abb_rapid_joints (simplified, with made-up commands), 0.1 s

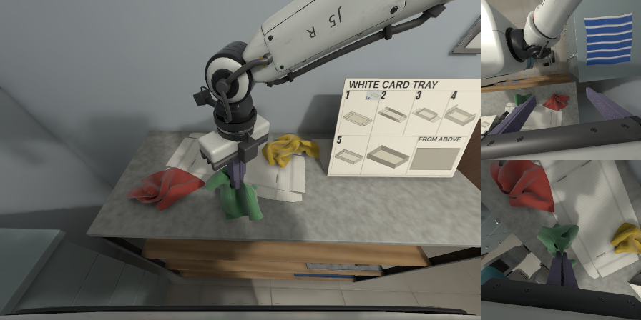R joints 133 2 -126 102 -46 57 33, 381 8 1009, 1 0 -100, 62 -78 0, 2. L joints 20 142 26 99 -24 115 -151, 217 303 1341, 0 0 -100, 0 100 0, 128. Torso joints 389. Base. Head 0 49. Camera 149 0 1355, 66 0 -75, 0 -100 0
T_ROB_R: MoveAbsJ [133.2,1.7,-125.9,101.6,-46.0,57.3,33.3], v10, fine, tool0;
T_ROB_R: g_MoveTo 2.2;
T_ROB_L: MoveAbsJ [19.7,142.5,25.7,99.2,-24.1,115.2,-151.1], v10, fine, tool0;
T_ROB_L: g_MoveTo 128.0;
Set_torso [388.9];
Set_base [0.0,0.0,0.0];
Set_head [0.0,48.6];

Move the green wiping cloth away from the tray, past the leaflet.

T_ROB_R: MoveAbsJ [135.6,3.7,-123.4,100.2,-43.8,62.3,31.7], v200, fine, tool0;
T_ROB_R: g_MoveTo 4.0;
Set_base [-0.2,-0.1,0.0];
Set_head [0.2,48.5];
